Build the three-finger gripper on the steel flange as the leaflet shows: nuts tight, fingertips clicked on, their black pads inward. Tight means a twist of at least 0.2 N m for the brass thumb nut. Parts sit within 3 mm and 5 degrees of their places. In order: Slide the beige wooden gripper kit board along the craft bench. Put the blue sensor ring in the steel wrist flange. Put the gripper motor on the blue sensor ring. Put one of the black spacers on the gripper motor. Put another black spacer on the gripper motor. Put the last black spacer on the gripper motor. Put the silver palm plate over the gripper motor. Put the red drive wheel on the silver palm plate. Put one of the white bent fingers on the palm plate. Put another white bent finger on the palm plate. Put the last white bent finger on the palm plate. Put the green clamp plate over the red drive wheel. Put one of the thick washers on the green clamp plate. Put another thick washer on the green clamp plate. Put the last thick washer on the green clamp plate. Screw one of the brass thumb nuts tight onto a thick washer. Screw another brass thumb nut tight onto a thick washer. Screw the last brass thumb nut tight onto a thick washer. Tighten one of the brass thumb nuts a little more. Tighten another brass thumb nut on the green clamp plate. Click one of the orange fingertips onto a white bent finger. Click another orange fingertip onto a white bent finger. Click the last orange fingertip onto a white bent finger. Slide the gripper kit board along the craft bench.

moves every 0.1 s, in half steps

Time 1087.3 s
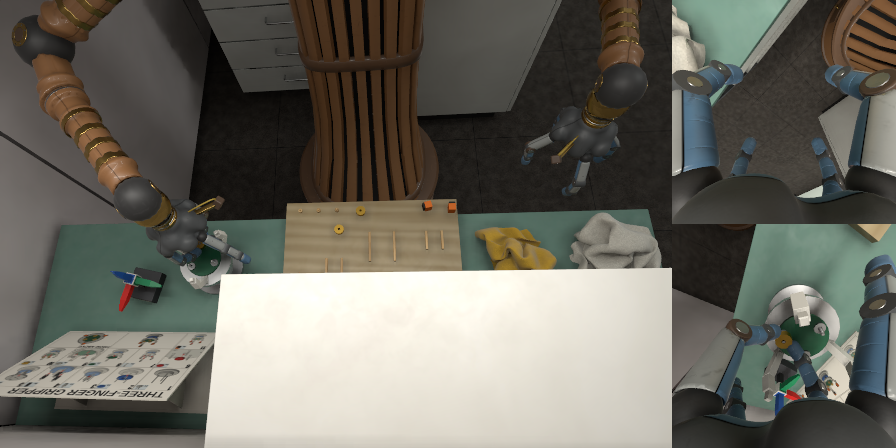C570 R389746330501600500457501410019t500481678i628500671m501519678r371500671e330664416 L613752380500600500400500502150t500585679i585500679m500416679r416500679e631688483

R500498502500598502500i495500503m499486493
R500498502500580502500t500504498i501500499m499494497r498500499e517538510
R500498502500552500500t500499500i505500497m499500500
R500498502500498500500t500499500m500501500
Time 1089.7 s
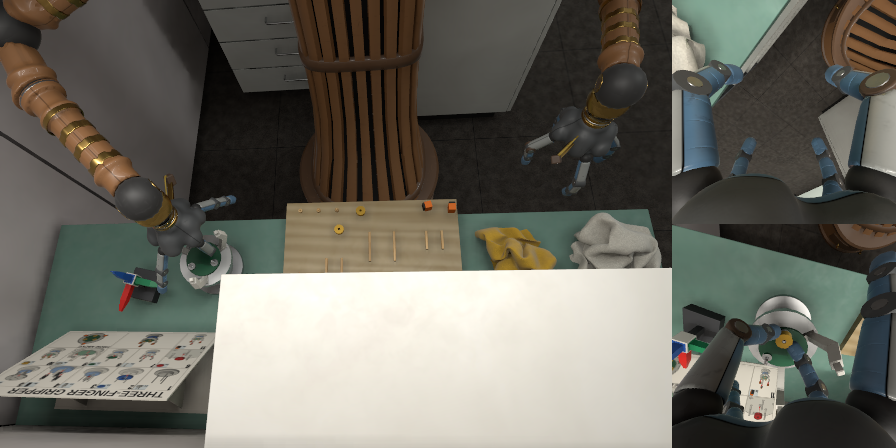C570 R389746330500600500577500437020t500480678i632500669m500520678r366500667e326646409 L613752380500600500400500502150t500585679i585500679m500416679r416500679e631688483

R500496502500598500500i493500504r508500505
R502498502500598500500i496500503r507500504e506542515
R502498502500600500500i494500503r505500503
R502496502500600500500i495500502r506500503
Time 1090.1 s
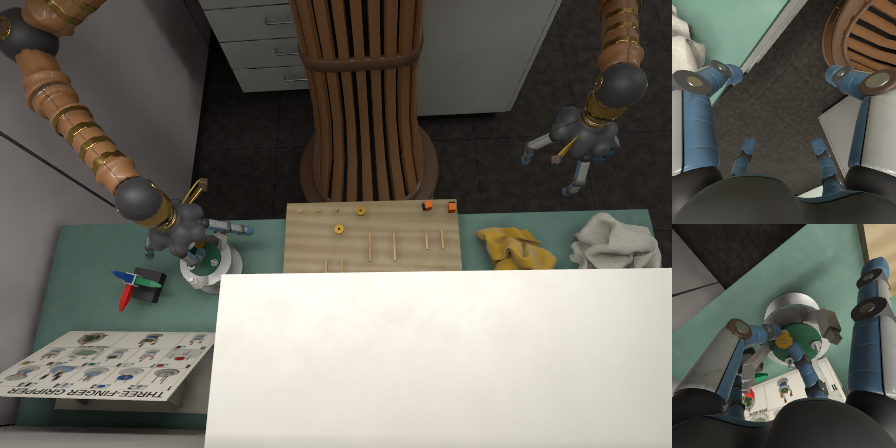C570 R389746330500600500512500401020t500480678i624500674m500520678r374500673e328656412 L613752380500600500400500502150t500585679i585500679m500416679r416500679e631688483

R502496502498598500500i502500499r506500503e512544516
R502498502498598500500
R500496502500598500500r505500502
R500496502500596500500t500509495i504500497m501487493e519548512
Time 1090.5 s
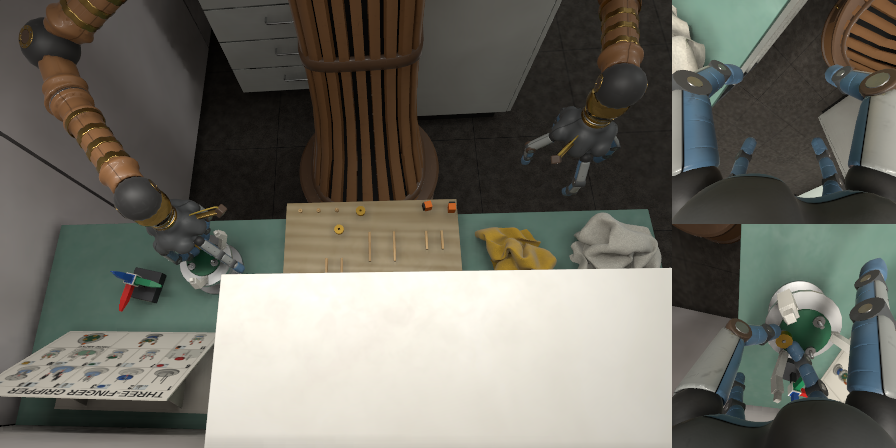C570 R389746330501600500440500420020t500480678i627500673m500520678r381500676e331667417 L613752380500600500400500502150t500585679i585500679m500416679r416500679e631688483

R502498500500578500500t500504498i499500500m500494497r501500500
R502498500500552500500t500499500i498500502m499500500r497500499
R500498502500498502500t500499500m500501500
R500498502500438502500t500499500m500501500e484460486
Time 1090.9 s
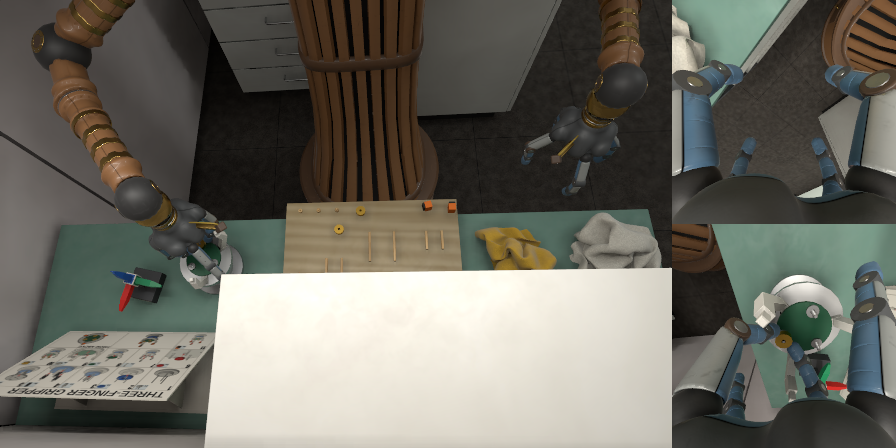C570 R389746330500600500427500432023t500479679i623500675m499521679r379500675e333672418 L613752380500600500400500502150t500585679i585500679m500416679r416500679e631688483

R500498502500408500500t500498500m501502500
R500498502500400500500t500497500i503500498m500502500r497500498
R502498502500400500500m500502500e484448480
R500498502500402500500i511500493m500502500r488500493
